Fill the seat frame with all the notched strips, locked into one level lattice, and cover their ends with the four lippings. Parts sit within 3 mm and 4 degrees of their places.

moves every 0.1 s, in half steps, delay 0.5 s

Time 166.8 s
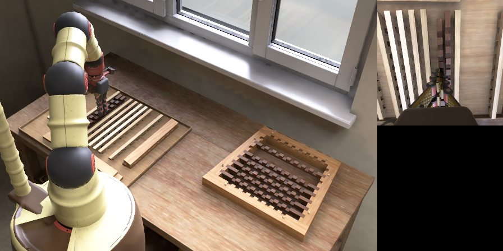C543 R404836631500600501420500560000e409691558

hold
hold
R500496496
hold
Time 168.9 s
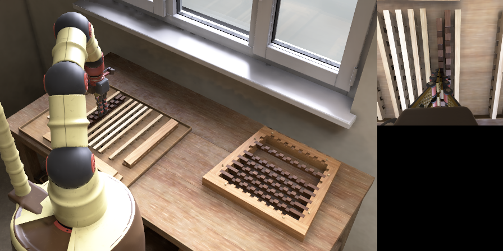C543 R404837631500600501420500560000e409691559

hold
hold
hold
hold
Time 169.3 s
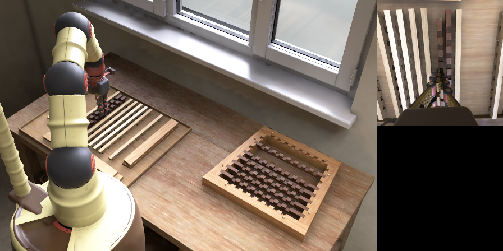C543 R405837631500600501420499560000e410691558

hold
R503500495
R504500493
R508500491
R508500491
R505496491
R501492494
R499490497
R498488499
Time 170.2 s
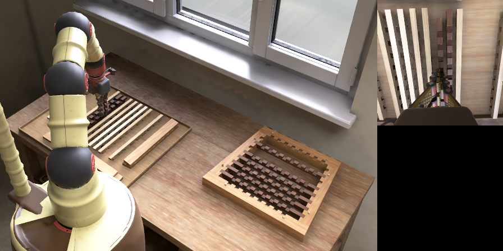C543 R405837630500600501420499560000e410691558

R498488499
R498490499
R496492500
hold
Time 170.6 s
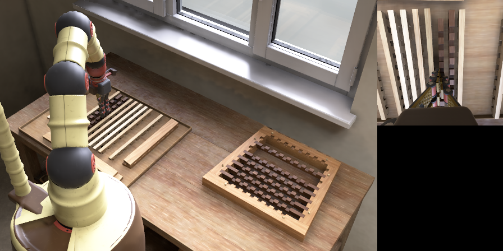C543 R406836630500600501420499560000e410690558

hold
hold
R501496498500500500517
hold
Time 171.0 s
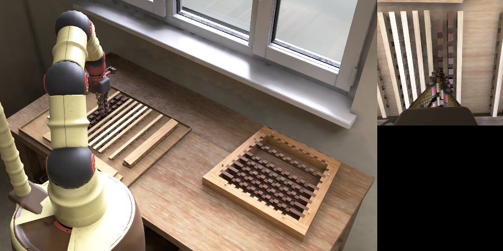C543 R406835630500600501420500560000e410690558

hold
hold
hold
hold
hold
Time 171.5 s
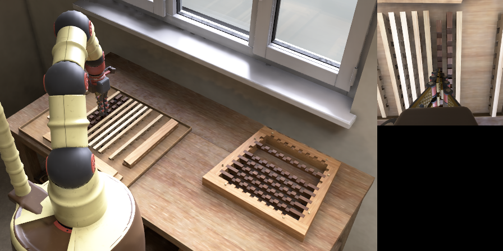C543 R405835630500600501420500560000e410690558

hold
hold
hold
hold
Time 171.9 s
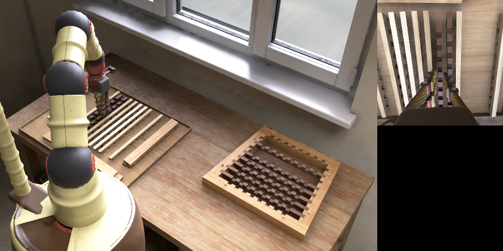C543 R405835630500600501420500560017e410690558

hold
R500498496
R500500496
R501502498
R501502498
R501504498
R499504497
R500504496
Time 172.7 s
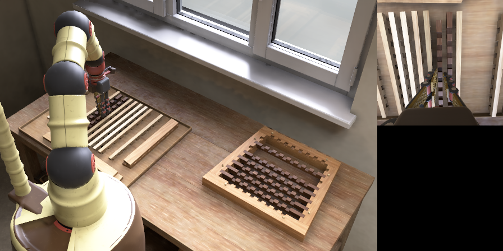C543 R405835630500600501420500560017e410690558

R502502497
R502504497
R501504498
R501504498
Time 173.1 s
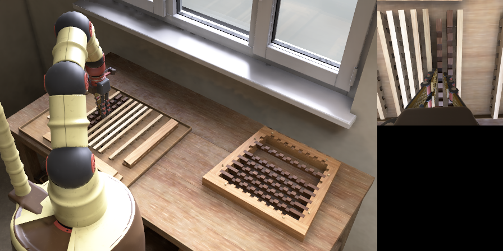C543 R405836630500600501420500560017e410691558

hold
hold
hold
hold
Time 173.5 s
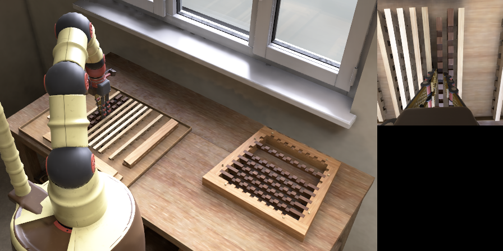C543 R405838630500600501420500560017e410692559

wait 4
R500500496500500500493
hold
hold
hold
R502498497
hold
R502498497500500500496
R502498497500500500504
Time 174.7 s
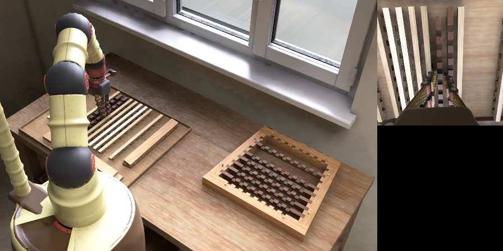C543 R405838630500600501420500561017e410693559

hold
hold
R499498497
hold
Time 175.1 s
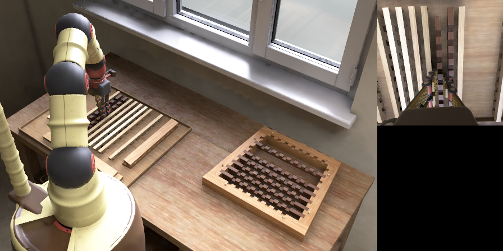C543 R405839630500600501420500561013e410693559

hold
R499488497
R499478497
R500464500
R501454498
R506440497
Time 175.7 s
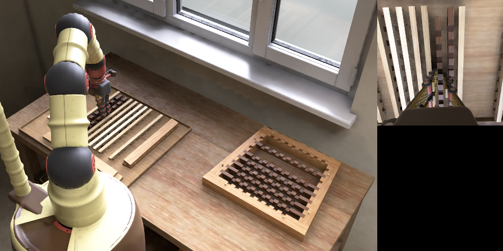C543 R405839630500600501420500561013e410693559

R516434493500502500500
R539442488500510500500
R566462478499516502500
R585482473499520502500
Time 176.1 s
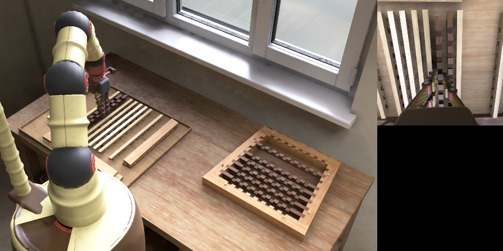C543 R405834630500600501420500561013e410690558

R594492469500522500500
R599496465501524498500
R601494461498524499500
R600494463498522499500
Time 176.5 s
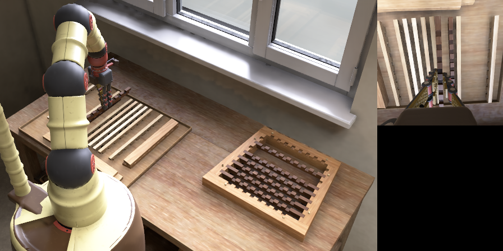C543 R411823629500600501423499564013e412682553

R599496465498522499500
R601496466501524498500
R602494464501524498500
R600492463499524497500
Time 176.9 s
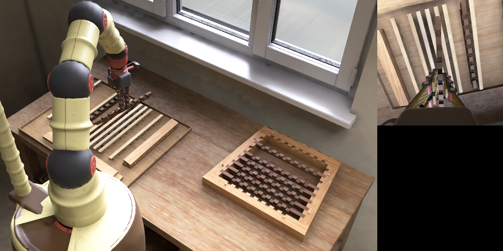C543 R431822622499600501435499576013e423678550

R597492464498524499500
R599494465498524499500
R601496466501522498500
R602496467501522498500
